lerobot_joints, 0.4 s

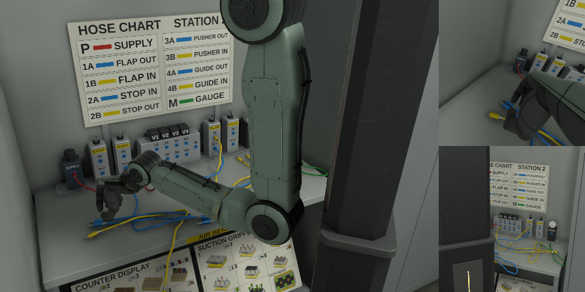R joints 12 -12 110 -6 -53 39, 535 -81 58, 29 23 -93, 73 -68 6, 5, tips 22 39 129, 24 74 131, 8 52 90, -13 49 79. Torso joints 761. Base. Camera -57 642 733, 28 -84 -46, -95 -32 0
{"j1.pos": 12.3, "j2.pos": -12.3, "j3.pos": 109.8, "j4.pos": -5.7, "j5.pos": -52.6, "j6.pos": 38.6, "grip.pos": 4, "thumb_x.pos": 21.9, "thumb_y.pos": 39.0, "thumb_z.pos": 128.9, "index_x.pos": 24.1, "index_y.pos": 73.6, "index_z.pos": 130.9, "middle_x.pos": 8.1, "middle_y.pos": 52.3, "middle_z.pos": 89.5, "ring_x.pos": -13.4, "ring_y.pos": 48.7, "ring_z.pos": 79.2, "t1.pos": 761.0, "forward.pos": 0.0, "left.pos": 0.0, "turn_left.pos": 0.0}

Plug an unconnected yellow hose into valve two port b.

{"j1.pos": 13.0, "j2.pos": -13.0, "j3.pos": 107.7, "j4.pos": -2.2, "j5.pos": -49.1, "j6.pos": 35.0, "grip.pos": 5, "thumb_x.pos": 21.5, "thumb_y.pos": 39.1, "thumb_z.pos": 128.8, "index_x.pos": 24.1, "index_y.pos": 74.2, "index_z.pos": 130.2, "middle_x.pos": 8.1, "middle_y.pos": 52.4, "middle_z.pos": 89.6, "ring_x.pos": -13.5, "ring_y.pos": 48.8, "ring_z.pos": 78.4, "t1.pos": 761.1, "forward.pos": 0.0, "left.pos": 0.0, "turn_left.pos": 0.0}
